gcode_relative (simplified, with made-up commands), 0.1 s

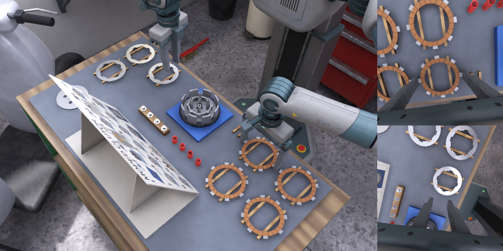R 465 -139 116, 0 1 -100, -98 -20 -1, 40. L 457 262 30, 0 0 -100, -1 -100 0, 121. Camera 976 531 909, -39 -45 -81, -75 66 -1

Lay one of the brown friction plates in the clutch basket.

T1 G91 G1 X-2.0 Y-11.2 Z-8.9 A0.0 B0.1 C-2.4 S39.9
T2 G91 G1 X0.6 Y-2.0 Z12.9 A0.0 B0.0 C0.0 S120.0
